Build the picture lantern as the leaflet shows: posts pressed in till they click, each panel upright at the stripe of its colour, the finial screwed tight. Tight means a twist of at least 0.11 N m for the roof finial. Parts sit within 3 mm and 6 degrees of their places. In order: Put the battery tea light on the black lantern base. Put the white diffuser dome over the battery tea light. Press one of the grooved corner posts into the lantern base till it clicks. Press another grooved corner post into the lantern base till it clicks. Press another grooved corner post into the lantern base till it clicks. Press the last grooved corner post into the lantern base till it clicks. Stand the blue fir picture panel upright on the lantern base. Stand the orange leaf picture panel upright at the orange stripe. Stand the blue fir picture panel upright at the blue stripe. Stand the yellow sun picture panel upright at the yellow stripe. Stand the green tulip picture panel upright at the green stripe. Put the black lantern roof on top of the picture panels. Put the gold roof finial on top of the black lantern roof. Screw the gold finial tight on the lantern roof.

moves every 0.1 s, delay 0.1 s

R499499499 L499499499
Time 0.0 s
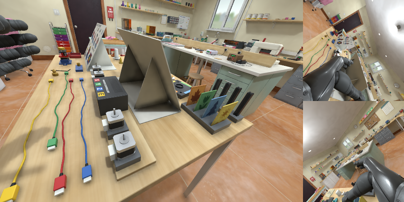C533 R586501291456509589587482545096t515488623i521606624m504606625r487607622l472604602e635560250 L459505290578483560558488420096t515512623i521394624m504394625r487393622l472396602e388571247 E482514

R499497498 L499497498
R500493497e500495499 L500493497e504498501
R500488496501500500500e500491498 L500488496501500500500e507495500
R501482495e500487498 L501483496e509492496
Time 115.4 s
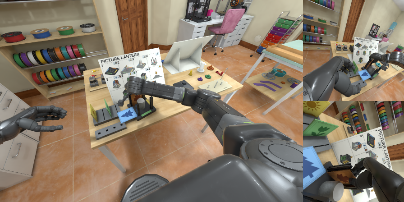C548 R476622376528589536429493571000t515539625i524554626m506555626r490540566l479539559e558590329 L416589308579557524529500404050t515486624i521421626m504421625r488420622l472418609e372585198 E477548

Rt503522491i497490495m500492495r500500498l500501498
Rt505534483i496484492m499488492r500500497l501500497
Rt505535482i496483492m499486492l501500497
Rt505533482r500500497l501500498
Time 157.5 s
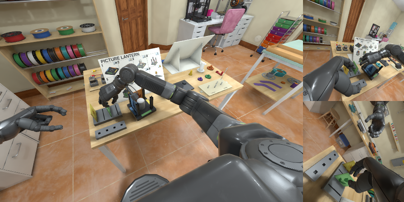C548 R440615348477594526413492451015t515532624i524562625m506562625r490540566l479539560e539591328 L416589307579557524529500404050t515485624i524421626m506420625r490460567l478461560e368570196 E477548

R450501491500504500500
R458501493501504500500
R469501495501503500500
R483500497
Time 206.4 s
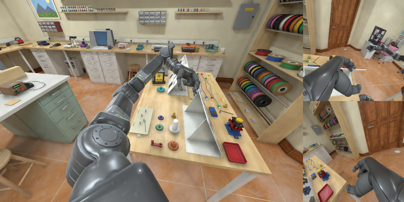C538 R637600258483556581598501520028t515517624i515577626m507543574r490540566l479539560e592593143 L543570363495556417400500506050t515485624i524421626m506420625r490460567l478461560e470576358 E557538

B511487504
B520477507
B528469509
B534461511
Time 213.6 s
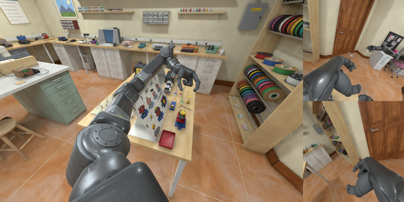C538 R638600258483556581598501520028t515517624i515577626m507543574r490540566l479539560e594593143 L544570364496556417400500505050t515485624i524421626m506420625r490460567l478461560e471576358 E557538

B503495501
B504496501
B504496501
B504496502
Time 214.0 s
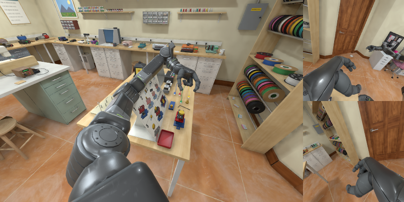C538 R638600258483556581598501520028t515517624i515577626m507543574r490540566l479539560e594593143 L544570364495556417400500506050t515485624i524421626m506420625r490460567l478461560e471576358 E557538

B503496502
B503496501
B503496501
B504496501
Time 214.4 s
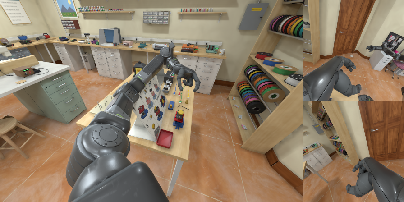C538 R638600258483556581598501520028t515517624i515577626m507543574r490540566l479539560e594593143 L544570364495556417400500506050t515485624i524421626m506420625r490460567l478461560e471576358 E557538

B503496501
B503497500
B503497501
B498502500
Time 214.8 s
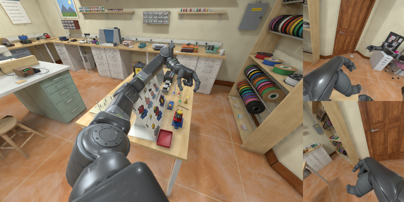C538 R638600258483556581598501520028t515517624i515577626m507543574r490540566l479539560e594593143 L544570364495556417400500506050t515485624i524421626m506420625r490460567l478461560e471576358 E557538

B493508498
B492511497
hold
hold
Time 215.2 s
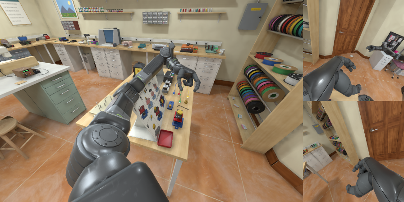C538 R638600258483556581598500520028t515517624i515577626m507543574r490540566l479539560e593593143 L544570363495556417400500506050t515485624i524421626m506420625r490460567l478461560e471576358 E557538

hold
hold
hold
hold
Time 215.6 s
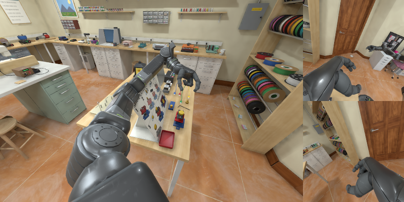C538 R638601258483556581598501520028t515517624i515577626m507543574r490540566l479539560e593593143 L544570363495556417400500506050t515485624i524421626m506420625r490460567l478461560e470576358 E557538

hold
hold
hold
hold
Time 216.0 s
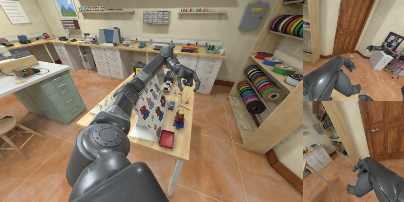C538 R638600258483556581598501520028t515517624i515577626m507543574r490540566l479539560e594593143 L544570363495556417400500506050t515485624i524421626m506420625r490460567l478461560e471576358 E557538

hold
hold
hold
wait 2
Le495494501
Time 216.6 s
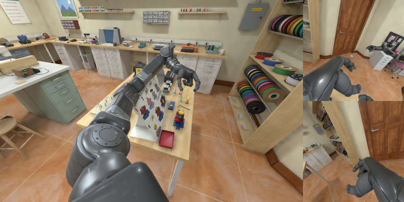C538 R638600258483556581598501520028t515517624i515577626m507543574r490540566l479539560e593593143 L544570363495556417400500506050t515485624i524421626m506420625r490460567l478461560e471576358 E557538

Le491488502
Le488483503
Le488483502
Le490484502
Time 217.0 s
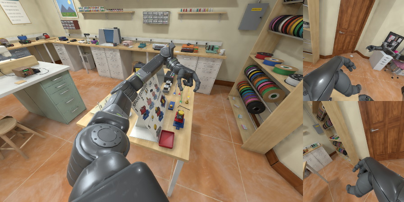C538 R638600258483556581598501520028t515517624i515577626m507543574r490540566l479539560e593593143 L544570363495556417400500506050t515485624i524421626m506420625r490460567l478461560e467570359 E557538

Le492483502
Le492484501
Le492485500
Le495486501
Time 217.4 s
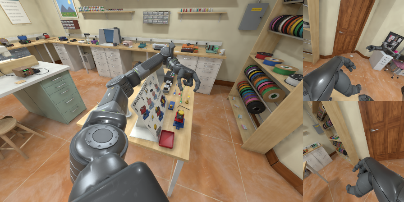C538 R638600258483556581598501520028t515517624i515577626m507543574r490540566l479539560e593593143 L544570363495556417400500506050t515485624i524421626m506420625r490460567l478461560e464564359 E557538

Le496486501
Le495486500
hold
hold
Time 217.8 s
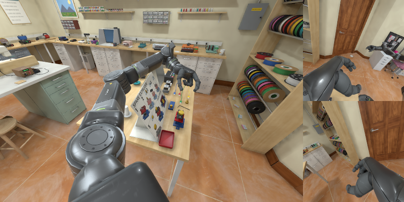C538 R638600258483556581598501520028t515517624i515577626m507543574r490540566l479539560e593593143 L544570363495556417400500506050t515485624i524421626m506420625r490460567l478461560e462559360 E557538

hold
hold
B502499500
B508495502
B516489504
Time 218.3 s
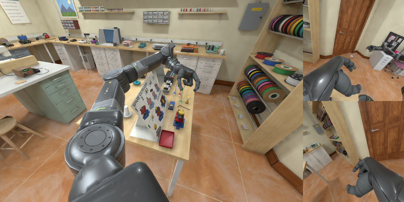C538 R638600258483556581598500520028t515517624i515577626m507543574r490540566l479539560e595593143 L544570363496556417400500505050t515485624i524421626m506420625r490460567l478461560e464559360 E557538

B526484507
B534479508
B542474510
B548469511
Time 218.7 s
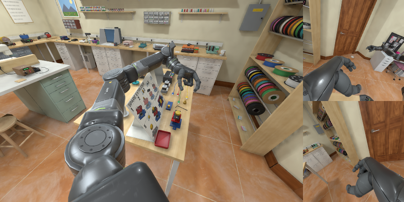C538 R639600258484556581598500520028t515517624i515577626m507543574r490540566l479539560e598593143 L545570363496556417400500505050t515485624i524421626m506420625r490460567l478461560e466559359 E557538

B554466513
B558464514
B560463515
B561462515
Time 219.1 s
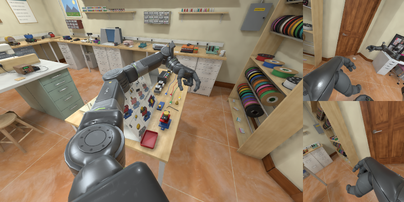C538 R638600258484556581598500520028t515517624i515577626m507543574r490540566l479539560e598593143 L544570363496556417400500505050t515485624i524421626m506420625r490460567l478461560e466559360 E557538

B562462515
B560463514
B556465513
B552467513
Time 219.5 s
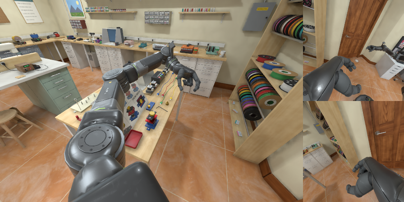C538 R638600258483556581598501520028t515517624i515577626m507543574r490540566l479539560e596593143 L544570363495556417400500505050t515485624i524421626m506420625r490460567l478461560e464559359 E557538

B548470512
B540475510
B533479508
B524485506
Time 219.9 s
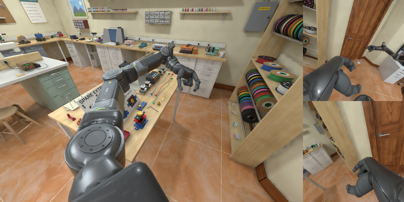C538 R637600258483556581598501520028t515517624i515577626m507543574r490540566l479539560e594593143 L543570363495556417400500505050t515485624i524421626m506420625r490460567l478461560e462559359 E557538

B516490503
hold
hold
hold
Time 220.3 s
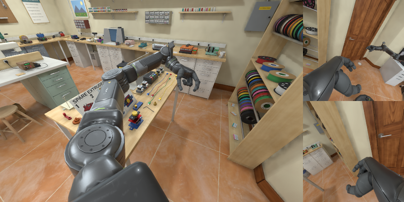C538 R637600258483556581598501520028t515517624i515577626m507543574r490540566l479539560e592593142 L543570363495556417400500506050t515485624i524421626m506420625r490460567l478461560e460559359 E557538

hold
hold
hold
hold
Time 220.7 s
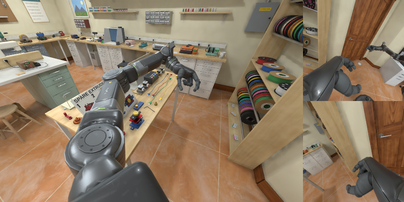C538 R638600258483556581598501520028t515517624i515577626m507543574r490540566l479539560e594593143 L544570363495556417400500506050t515485624i524421626m506420625r490460567l478461560e463559360 E557538

hold
hold
hold
Lt499503500i499496500m500505498
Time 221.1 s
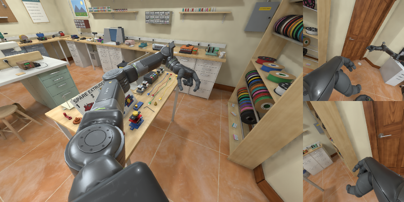C538 R638600258483556581598501520028t515517624i515577626m507543574r490540566l479539560e593593143 L544570363495556417400500506050t515485624i524421626m506420625r490460567l478461560e463559360 E557538

Lt500511501i497489501m499518489
Lt500517501i495479500m499531471
Lt501519499i494480498m500529458
Lt500515498i494488497m501515465
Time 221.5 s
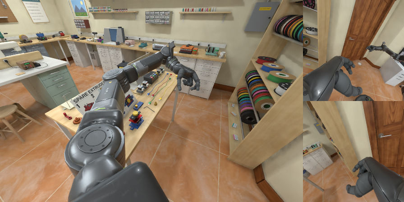C538 R638600258483556581598501520028t515517624i515577626m507543574r490540566l479539560e593593143 L544570363495556417400500505059t515499626i520403627m505447604r490460567l478461560e462559360 E557538

Lt500510498i497495498m501505480
Lm500501492
hold
hold
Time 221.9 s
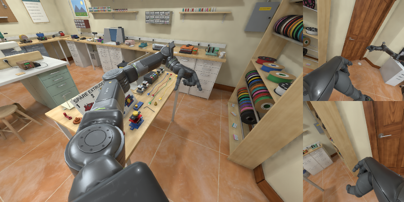C538 R638600258483556581598501520028t515517624i515577626m507543574r490540566l479539560e593593143 L544570363495556417400500505070t515511623i516396624m506456575r490460567l478461560e463559360 E557538

hold
L499500500t500497501i500501500
L496505505502496502500t500490501i500506501
L493511512504492504500t500485501i500511501
L487520521507486507500t500487500i500509499
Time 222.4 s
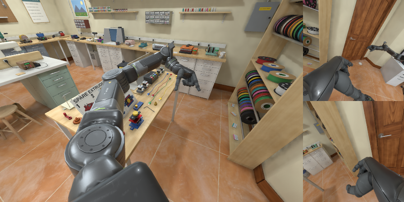C538 R638600258483556581598501520028t515517624i515577626m507543574r490540566l479539560e593593143 L543572366498558419400497501056t515502625i516404627m506457575r490460567l478461560e460559359 E557538

L483527528510482509500t500489500
L479532532511478511500t499488500i499507499
L479534535512477512500t499488500i499511500
L479534535512477512500t500499500i500503501
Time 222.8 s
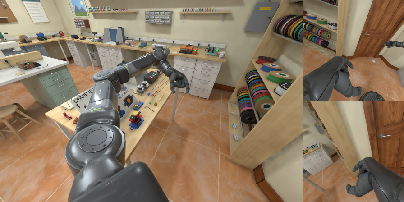C538 R638600258483556581598501520028t515517624i515577626m507543574r490540566l479539560e594593143 L537585379510569428405486473036t515487625i515416625m506457574r490460567l478461560e451558357 E557538

L481534535512477512500t501495499i501507500m500500498r500500498l501499499
L481535534512477512500t500498500i500504500m501500500r500500499
L481534533512477511500
L481535534513477512500t500498500i500503500m500500501
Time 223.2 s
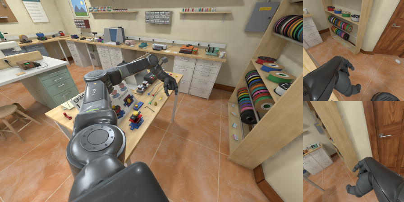C538 R638600258483556581598501520028t515517624i515577626m507543574r490540566l479539560e593593143 L529599393518582445421478442030t515484624i515422625m507457574r490460565l479460559e443558355 E557538

L481534534513477512500t501491499i501510499m500500498r500499499l500500499
L482534534512477512500t500498500i500503500m499500500r500500501l500501501
L482534534512477512500t500501500i500499500
L483535535512477512500m500500501l500500501
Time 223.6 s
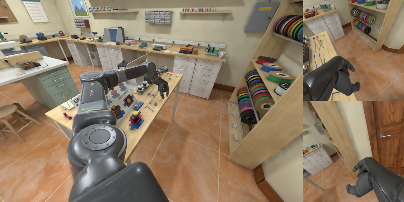C538 R638600258483556581598501520028t515517624i515577626m507543574r490540566l479539560e594593143 L522614408518592465446479418024t515480624i515426625m506457574r490460566l479461560e441559354 E557538

L483536535513477512500
L483536534513477512500t500501500
L484535534512477512500e519508507
L485534533512477511500e525508509
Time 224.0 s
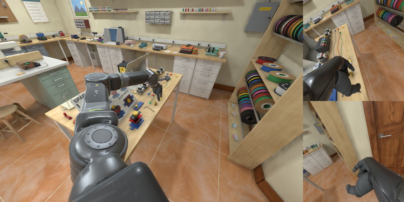C538 R638600258483556581598501520028t515517624i515577626m507543574r490540566l479539560e594593143 L515628423511598485477488403027t515482624i515424625m506457574r490460566l479461560e446561355 E557538

L486531531511479511500
L489525525509483509500
L492519517507487507500
L496509509
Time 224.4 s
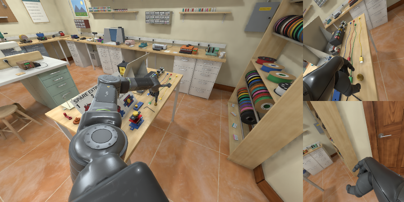C538 R638600258483557581598501520028t515517624i515577626m507543574r490540566l479539560e593593143 L510639434501600498501498400027t515482624i515424625m506457574r490460566l479461560e455565357 E557538

hold
hold
hold
hold
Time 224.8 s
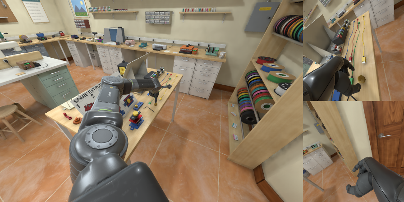C538 R638600258483556581598501520028t515517624i515577626m507543574r490540566l479539560e593593143 L510640435500600500503500400027t515482624i515424625m506457574r490460566l479461560e456566358 E557538

hold
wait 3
L500505499
L500512499500499500500
L500518499
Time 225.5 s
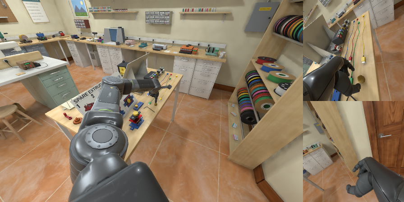C538 R638600258483556581598501520028t515517624i515577626m507543574r490540566l479539560e593593143 L510643435500600500503500400027t515482624i515424625m506457574r490460566l479461560e457567358 E557538

L500519499
L499518499
L500514499t500497500i499502500
L500508499t500495500i499505500
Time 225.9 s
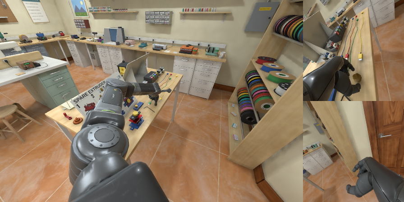C538 R638600258483556581598501520028t515517624i515577626m507543574r490540566l479539560e593593143 L510650435500600499504499400026t515482624i515424625m506457574r490460566l479461560e460570358 E557538

L500503499i500505500
Lt500496500i500505500
Lt500496500i500505500
Li500505500
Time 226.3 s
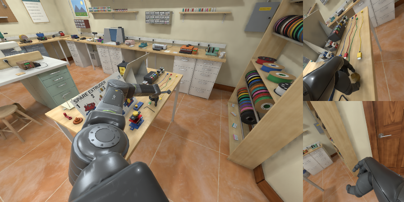C538 R638600258483556581598501520028t515517624i515577626m507543574r490540566l479539560e593593143 L510651435500600500504500400018t515476624i515430625m506457574r490460566l479461560e460571358 E557538

Lt500496500i500505500
Lt500496500i500505500
Lt500496500i500505500
Lt500499500i500502500
Lt500496499i501506498m500500499r500500499l500500499
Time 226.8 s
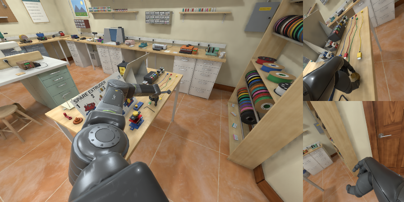C538 R638600258483556581598501520028t515517624i515577626m507543574r490540566l479539560e593593143 L510651435500600500504500400012t515473625i515435626m506457574r490460566l479461560e460571358 E557538

Lt501491498i502510497m500500497r500500497l500500497
L500494499t501489497i502511497l501500497
L500485499t501489497m500500497r500500497
L503475494t501488497i501511497m500500497r500500497l501499498
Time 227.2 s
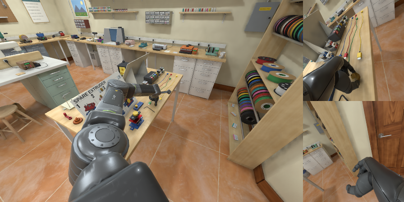C538 R638600258483556581598501520028t515517624i515577626m507543574r490540566l479539560e593593143 L510650435500600500504500400011t515472624i516436625m506457571r490460564l479461557e460570358 E557538

L508468486501502500500m500500497l500500498
L516464476500504500500m500500497r500500497l500500498
L522463468500506500500m500500497r500500497l500500498
L526463463500507500500
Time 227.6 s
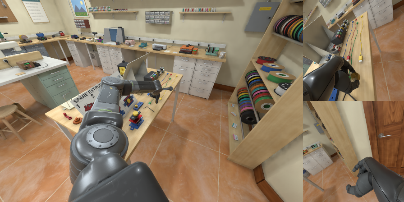C538 R638600258483556581598501520028t515517624i515577626m507543574r490540566l479539560e593593143 L514638429500600500501500400011t515472624i515436625m506456568r491460560l479460555e453565357 E557538

L527465461500507500500m500500497r500499497l500499498
L527464461499508500500
L527464461499507500500
L527464461499507500500m500499498r499499499l500499499
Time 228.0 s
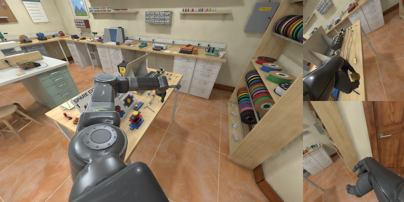C538 R638600258483556581598501520028t515517624i515577626m507543574r490540566l479539560e593593143 L524625414500600500491500400011t515472624i515436625m507456564r491459557l479459552e450562357 E557538

L527465461500507500500e503491502
L527465461499508500500
L528464460499508500500r500498499
L527464461499507501500
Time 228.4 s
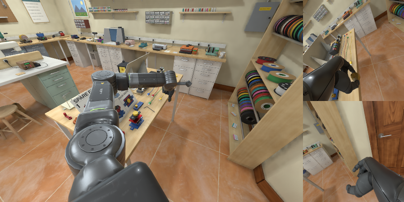C538 R638600258483556581598501520028t515517624i515577626m507543574r490540566l479539560e593593143 L534611399500600500481500402011t515472624i515436625m507455563r490459557l478458552e452558357 E557538

L527464461500507500500
L527464461500507500500
L526465461499507500500
L527464461499507500500
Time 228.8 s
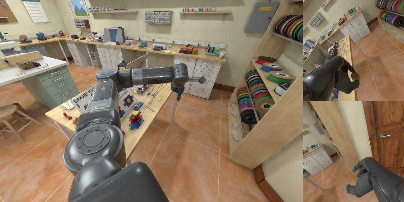C538 R638600258483556581598501520028t515517624i515577626m507543574r490540566l479539560e593593143 L544597384500600500472500404011t515472624i515436625m507455563r490457556l478458551e459557359 E557538

Re500500500 L527465462500507500500e528488504
L527465462500507500500
L526464461500507500500
L525466462499507501500
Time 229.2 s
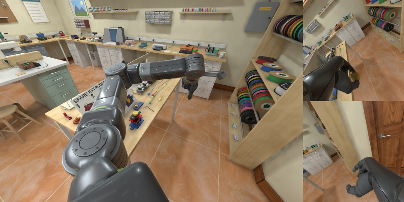C538 R638600258483556581598501520028t515517624i515577626m507543574r490540566l479539560e593593143 L555584369500600500463500407011t515472624i515436625m507455563r490457556l478458551e470552360 E557538

L524466463499507500500
L522470469500506500500
L516477476500505500500
L509486485
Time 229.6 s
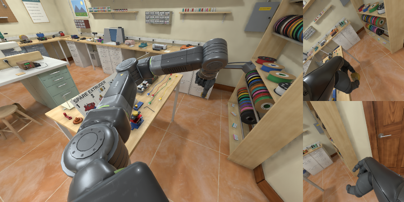C538 R638600258483556581598501520028t515517624i515577626m507543574r490540566l479539560e593593143 L564572356500600500455500411011t515472624i515436625m507455563r490457556l478458551e482547360 E557538

L503493493
hold
hold
hold
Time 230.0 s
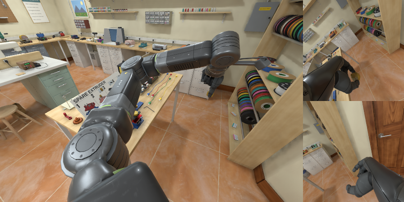C538 R638600258483556581598501520028t515517624i515577626m507543574r490540566l479539560e593593143 L566569353500600500454499411011t515472624i515436625m507455563r490457556l478458551e484546359 E557538

hold
hold
L498499500
hold
hold
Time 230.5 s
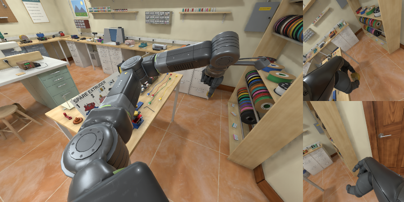C538 R638600258483556581598501520028t515517624i515577626m507543574r490540566l479539560e593593143 L565569353500600499454499411011t515472624i515436625m507455563r490457556l478458551e484546359 E557538

hold
hold
B493503498
B481507495
B467513491
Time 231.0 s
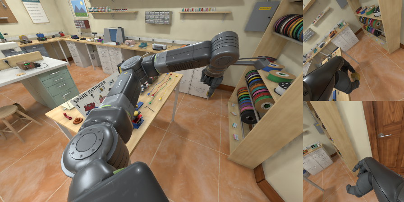C538 R637601258483556581598501520028t515517624i515577626m507543574r490540566l479539560e591593142 L565570353499600499454499411011t515472624i515436625m507455563r490457556l478458551e481546359 E557538

B455517488
B446521485
L495499500 B441523484
B441524484
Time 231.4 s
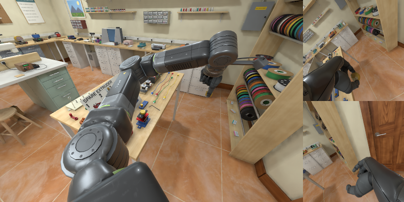C538 R637600258483556581598500520028t515517624i515577626m507543574r490540566l479539560e593593143 L564569353500600500454500411011t515472624i515436625m507455563r490457556l478458551e483546360 E557538

B443523485
B448521486
B459516489
B470511492
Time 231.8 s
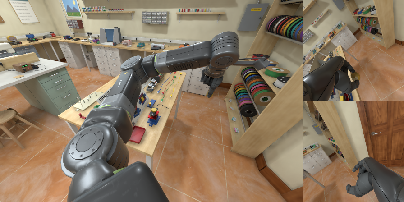C538 R638600258484556581598500520028t515517624i515577626m507543574r490540566l479539560e595593143 L566569353500600499454500411011t515472624i515436625m507455563r490457556l478458551e485547359 E557538

B484506496
B493504498
B495506498
B491512496
